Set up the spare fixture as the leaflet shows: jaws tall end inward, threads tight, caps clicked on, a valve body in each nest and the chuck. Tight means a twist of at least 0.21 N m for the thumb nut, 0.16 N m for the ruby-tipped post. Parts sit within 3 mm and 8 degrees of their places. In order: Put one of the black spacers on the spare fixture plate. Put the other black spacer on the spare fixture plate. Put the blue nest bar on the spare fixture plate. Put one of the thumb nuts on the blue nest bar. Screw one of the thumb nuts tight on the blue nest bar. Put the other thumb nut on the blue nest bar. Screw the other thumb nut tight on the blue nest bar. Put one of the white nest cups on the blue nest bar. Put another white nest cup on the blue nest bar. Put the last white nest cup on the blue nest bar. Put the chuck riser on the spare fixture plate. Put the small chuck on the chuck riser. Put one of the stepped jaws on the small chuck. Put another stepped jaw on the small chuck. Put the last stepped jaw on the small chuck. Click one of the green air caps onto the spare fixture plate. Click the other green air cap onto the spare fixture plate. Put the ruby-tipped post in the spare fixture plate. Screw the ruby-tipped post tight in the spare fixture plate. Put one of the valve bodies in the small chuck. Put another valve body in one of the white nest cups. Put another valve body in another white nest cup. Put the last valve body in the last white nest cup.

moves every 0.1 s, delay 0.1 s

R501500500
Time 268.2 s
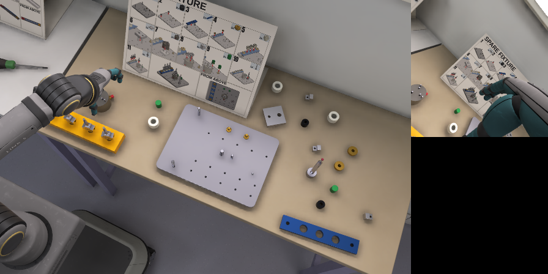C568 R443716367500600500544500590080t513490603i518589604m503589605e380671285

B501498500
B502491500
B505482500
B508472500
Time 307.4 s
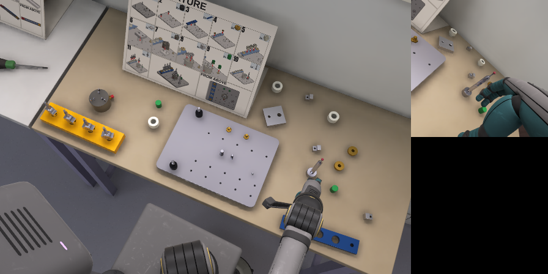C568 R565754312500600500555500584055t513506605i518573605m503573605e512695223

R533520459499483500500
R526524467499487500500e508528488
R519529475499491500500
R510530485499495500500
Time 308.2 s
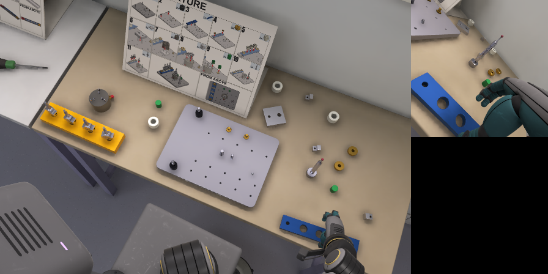C568 R579770295500600500533500594055t513506605i518573605m503573605e518713215

hold
hold
R501500501
hold
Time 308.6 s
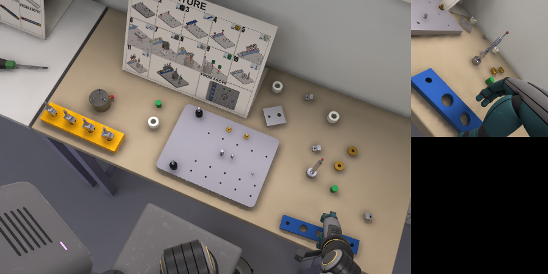C568 R579772295500600500533500594055t513506605i518573605m503573605e518712215

hold
R500503501
R500507501
R500511501
R500513501
R500513501
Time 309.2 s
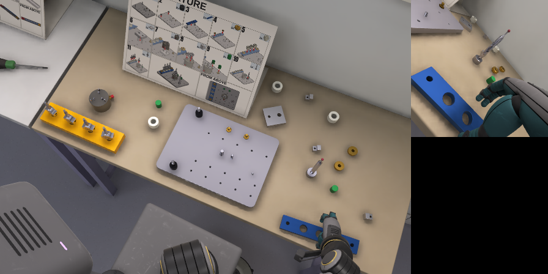C568 R579774295500600500533500594055t513506605i518573605m503573605e519713215

R500511501
R500508501
R500506501
hold
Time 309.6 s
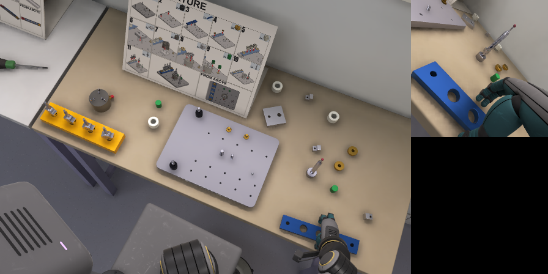C568 R579778295500600500533500594055t513506605i518573605m503573605e519714215

hold
hold
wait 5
Rt502513500i500488500m500488500
Rt502516500
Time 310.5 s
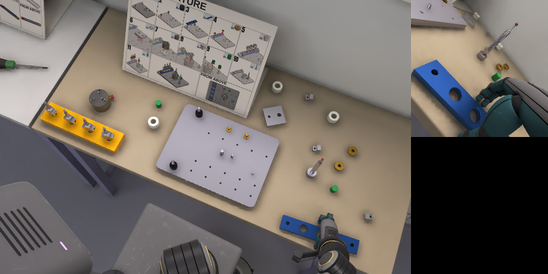C568 R579778295500600500533500594055t513506605i518573605m503573605e519714215

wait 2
Rt501511499i500495499m500495499
R500501502t502516498i499493499m501493499
Rt502519497i499491499m501491498
Rt502520496i499489498m501490497
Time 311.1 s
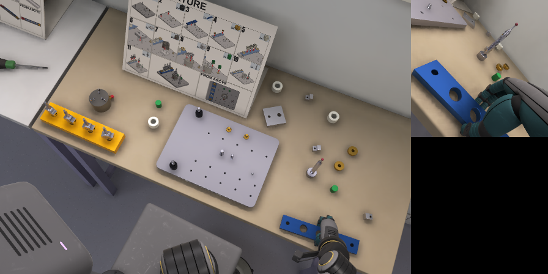C568 R579778295500600500533500594033t514517606i518563606m504563606e519714215

Rt501521496i499488498m500488496
R500501501i500487497m500487495
hold
hold
hold
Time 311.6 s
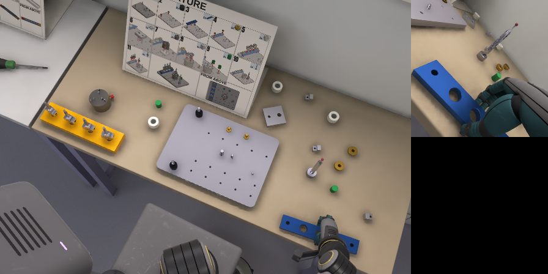C568 R579778295500600500533500594032t514516606i518562605m504562605e520713215

Re501507498
Re501514496
Re501520494
R500498501
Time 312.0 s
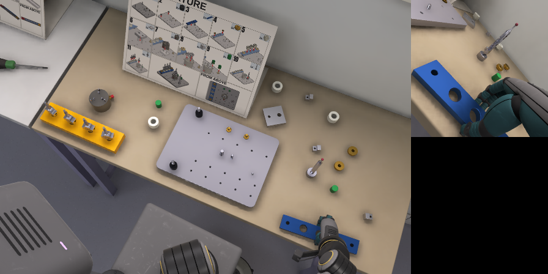C568 R579778295500600500533500594032t514516606i518561605m504561605e520715215

R500494501
R500486501
R501479501
R500472501
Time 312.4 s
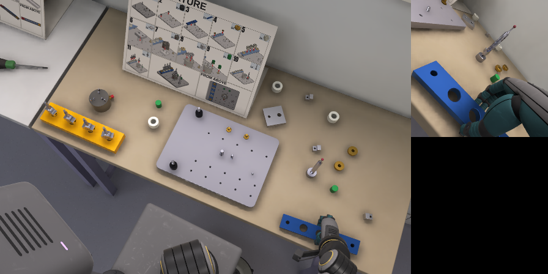C568 R579776295500600500533500594032t515516606i518561605m504561605e520718214

R500466501e497494501
R498459503500501500500
R495454505500502501500
R487452512500506501500
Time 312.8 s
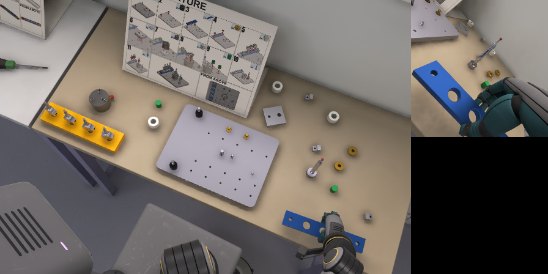C568 R579765296500600500533500594032t515516606i518561605m504561605e518716214

R479454519500510501500
R470461528500514500500e485471508
R464470534500517500500e490479507
R461477537500519500500e498488506
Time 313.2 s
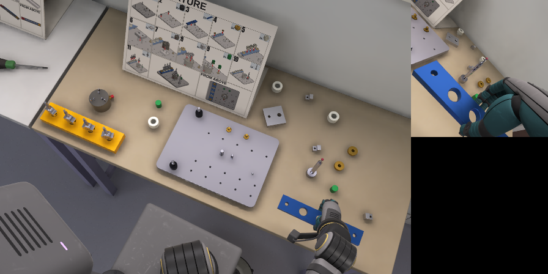C568 R572751302500600500544500590032t515516606i518561605m504561605e514707216

R459481538500520500500e502488509
R459481538500520500500e503482514
R459482538500520500500e503475520
R459483538501521500500
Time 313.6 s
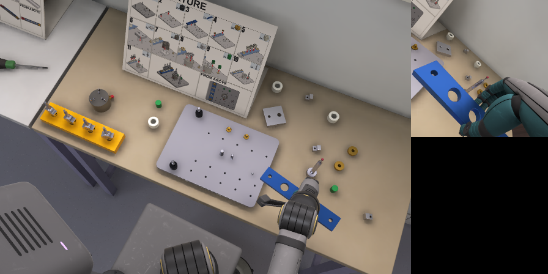C568 R558744314500600499562500578032t515516606i518561605m504561605e514702219

R458485538501522501500
R458490537501523501500
R458495535501524501500
R460499532500524500500
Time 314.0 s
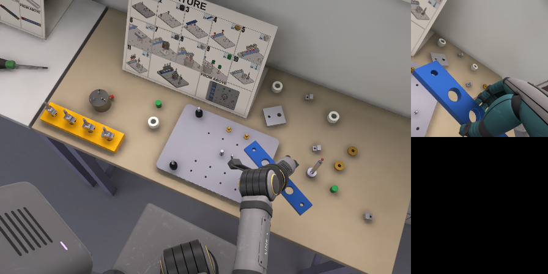C568 R545740326500600500580500561032t515516606i518561605m504561605e512690229

R461502529500524500500
R462503527500524500500
R463504526501524501500
R463504526501524501500
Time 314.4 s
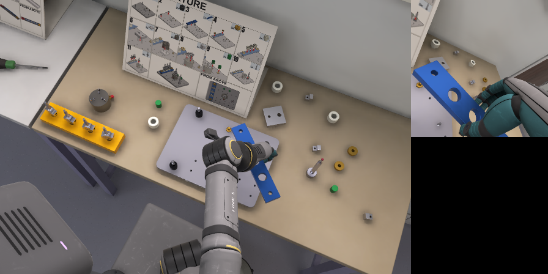C568 R532740335500600499593500537032t515516606i518561605m504560605e505678244

R463504527501523501500
R462504527500523500500
R462504527500523500500
R461505527500524500500
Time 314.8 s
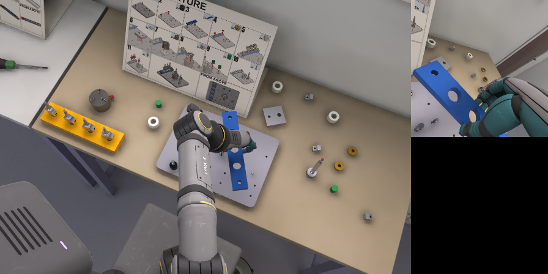C568 R518742344500600500600500508032t515516606i518561605m504560605e498672265

R461507527500524500500
R459511528500523500500
R457515528500522501500
R457519527500520501500
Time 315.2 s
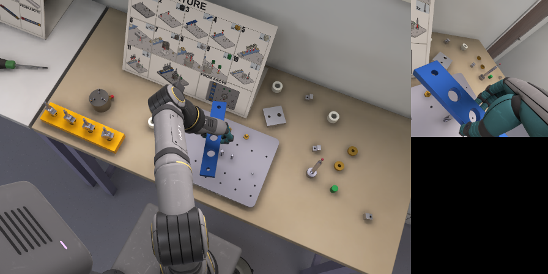C568 R507744352500600500599499484032t515516606i518561605m504560605e492672278

R459521524500518501500
R466523520500515500500e475515538
R472524516501511500500
R482524511501507500500
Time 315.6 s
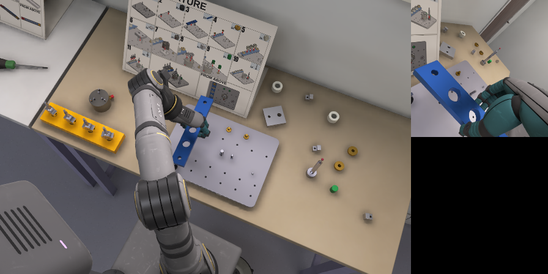C568 R493752360500600499594500465032t515516606i518561605m504560605e484676294

R490523506501504500500
R497520502
R500515500
R501509500
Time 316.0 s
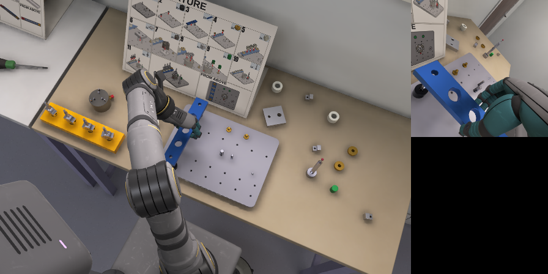C568 R490759362500600500592500460032t515516606i518561605m504560605e479679300

hold
hold
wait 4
R502498499
hold
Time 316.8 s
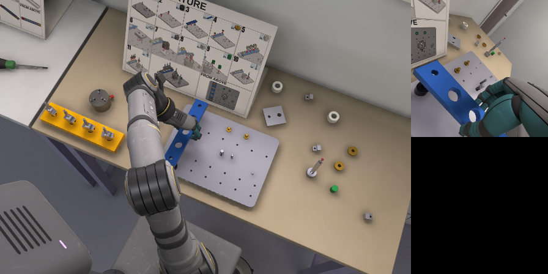C568 R490761362500600500592500460032t515516606i518561605m504560605e479680301

hold
hold
hold
R501500499500499501500
R501500499501499502500
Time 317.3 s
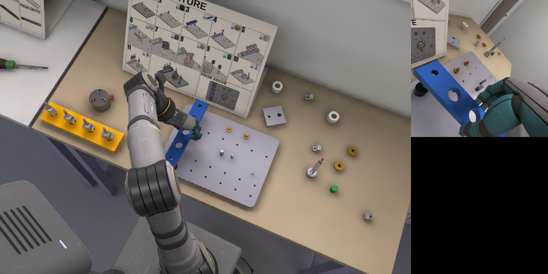C568 R490761362500600500592500460032t515516606i518561605m504560605e479680300

R501501499502498502500
R501501499503498502500
R501501499503498502500
R501501500502498502500
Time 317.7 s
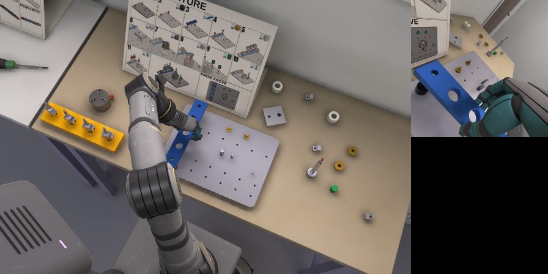C568 R490762362498600502593503462032t515516606i518561605m504560605e480679299

hold
R501500500
hold
hold
R501500500501500500500
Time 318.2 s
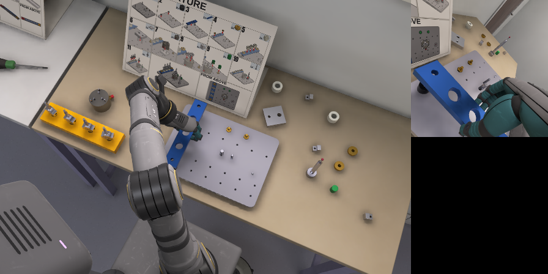C568 R490762362497600504593504464032t515516606i518561605m504560605e480678298

hold
R501501499
R501501499
R501502500
R501503500
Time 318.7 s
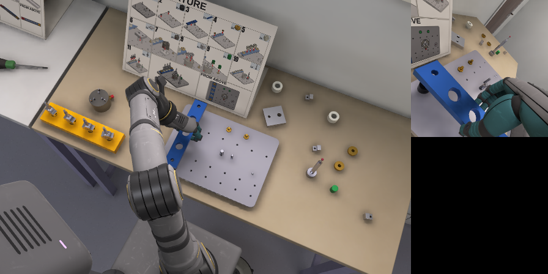C568 R490763362497600504593505464032t515516606i518561605m504560605e480678298

R501504500
R501505500
R501506500
R501506500
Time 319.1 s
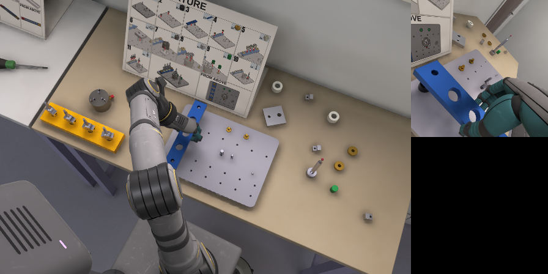C568 R490764362497600504593504464032t515516606i518561605m504560605e480679299

R501506500
R501506500
R501507500
R501507500
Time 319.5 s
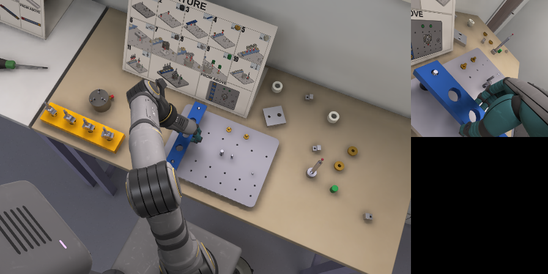C568 R490766362497600504593505464032t515516606i518561605m504560605e479679300

R501506500
R501505500
R501504500
R501503499
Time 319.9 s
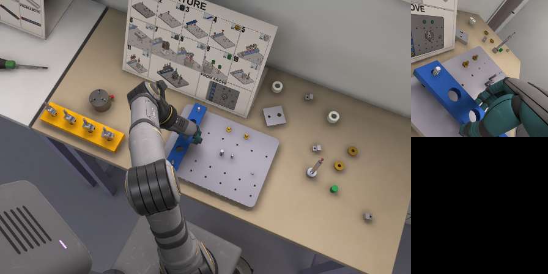C568 R490769362497600504593504464032t515516606i518561605m504560605e479680301

hold
hold
hold
R501500500t498505499i500501500m500501501
Rt499502500i500500501m500500501
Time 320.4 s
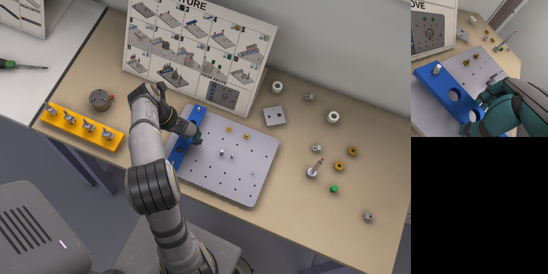C568 R490770362497600504593504464032t515516606i518561605m504560605e479680301

Rt500499500i500501500m500500499
R501500500m500500499
Rt500499499i500501499m500501499
Rt500498500i500502500m500502500
Rt500494499i500506500m500506500
Rt499492499i500509500m500510501
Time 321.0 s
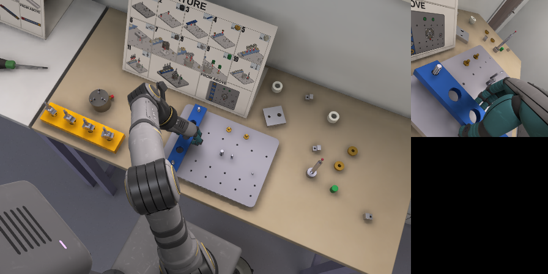C568 R490770362497600504593505464039t515512606i518564605m504563605e479680301

Rt498495499i500506500m500507501
Rt498499499i500502500m500502500
Rt499502499i500499500
hold
